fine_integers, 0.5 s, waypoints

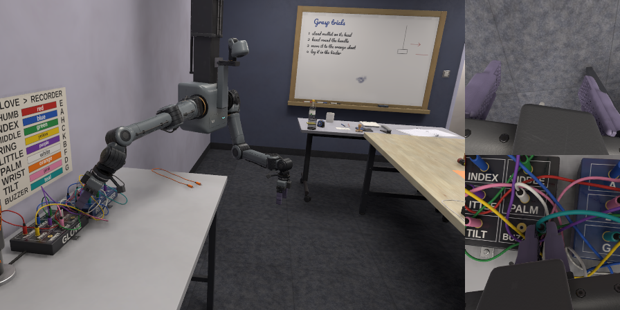R 33 -964 879, -48 -31 -82, -55 84 0, 11. L 490 49 615, 0 0 -100, 0 -100 0, 94. Base. Camera 992 -1809 1436, -39 88 -29, 91 42 5
3336,-96434,87949,7279,-24387,2242,1064,49014,4893,61456,-31414,-3,-12,9400,0,0,0

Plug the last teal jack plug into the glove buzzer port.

4374,-99418,88002,7281,-24397,2264,0,48886,4871,61411,-31416,-1,1,9400,-1,-5,0
